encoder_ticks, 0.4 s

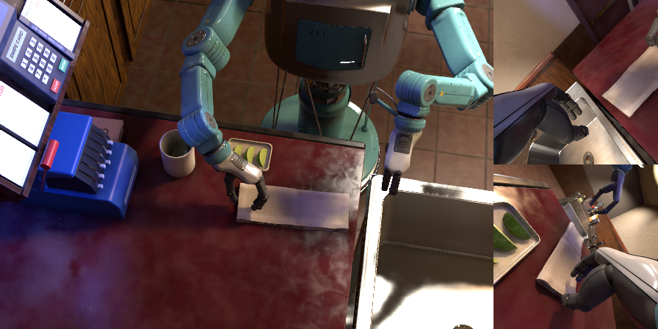R joints 99 16 -55 34 93 -76 -73, 706 -144 34, 33 5 -94, 13 99 9, 36, tips 15 21 124, 21 72 125, 4 72 125. L joints 98 26 -52 81 51 -96 38, 641 170 111, 9 0 -100, -100 4 -9, 24, tips 15 -27 125, 21 -66 126, 4 -66 125. Torso joints 263. Camera 1523 4 1612, -50 -9 -86, -17 99 0
3177,2225,1420,2440,3110,1179,1219,36,15,21,124,21,72,125,4,72,125,3164,2339,1459,2969,2625,956,2480,24,15,-27,125,21,-66,126,4,-66,125,263

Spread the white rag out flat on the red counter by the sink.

3147,2236,1423,2465,3105,1196,1218,36,15,21,124,21,73,125,4,72,125,3164,2338,1459,2968,2625,957,2479,24,15,-27,125,21,-66,126,4,-66,126,263
